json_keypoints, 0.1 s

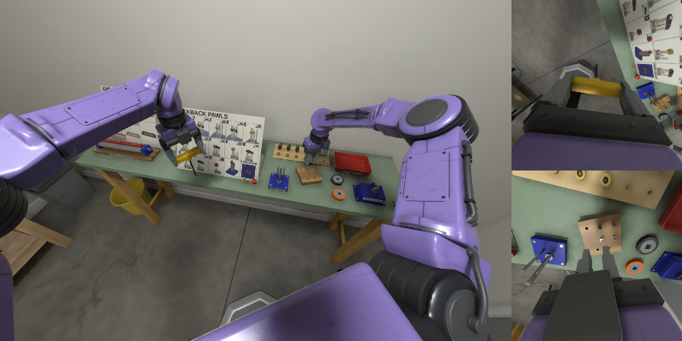R 553 -450 110, -1 1 -100, -18 -98 0, 23. L 583 39 286, 0 1 -100, 36 -93 0, 83. Base. Camera 123 -27 688, 61 -22 -76, -35 -94 0
{"right": {"points": [554.0, -450.5, 230.4, 556.6, -428.8, 110.5, 548.8, -470.7, 110.3]}, "left": {"points": [582.3, 38.4, 406.2, 601.4, -8.9, 286.0, 564.2, 87.2, 286.4]}, "base": [0.0, 0.0, 0.000]}

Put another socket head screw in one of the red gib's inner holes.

{"right": {"points": [577.6, -465.5, 194.3, 580.9, -444.3, 74.3, 573.5, -486.3, 74.2]}, "left": {"points": [582.4, 38.6, 406.4, 599.6, -4.3, 286.2, 565.9, 82.8, 286.6]}}
